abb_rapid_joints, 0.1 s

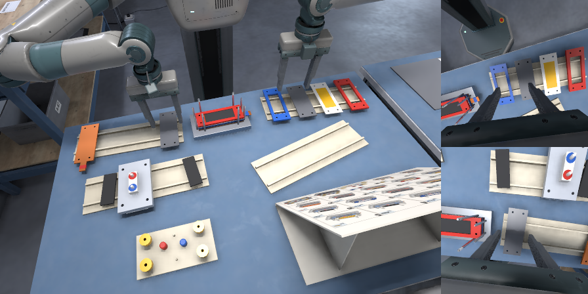R joints 77 50 -81 134 -97 95 -95, 438 -217 56, 0 0 -100, -3 -100 0, 76. L joints 93 48 -93 137 -89 88 82, 423 201 94, 0 -1 -100, 13 99 -1, 76. Torso joints 656. Base. Camera 954 -119 603, -56 7 -82, 20 98 -5
T_ROB_R: MoveAbsJ [77.0,50.2,-80.6,134.4,-96.7,95.0,-95.2], vmax, fine, tool0;
T_ROB_R: g_MoveTo 75.8;
T_ROB_L: MoveAbsJ [92.7,48.2,-92.6,137.1,-89.4,87.9,81.6], vmax, fine, tool0;
T_ROB_L: g_MoveTo 76.3;
Set_torso [655.7];
Set_base [0.0,0.0,0.0];

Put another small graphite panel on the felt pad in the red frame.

T_ROB_R: MoveAbsJ [77.0,50.2,-80.6,134.4,-96.7,95.1,-95.3], vmax, fine, tool0;
T_ROB_L: MoveAbsJ [91.7,50.1,-93.2,137.3,-90.7,87.9,84.1], vmax, fine, tool0;
Set_base [-0.2,0.1,0.0];
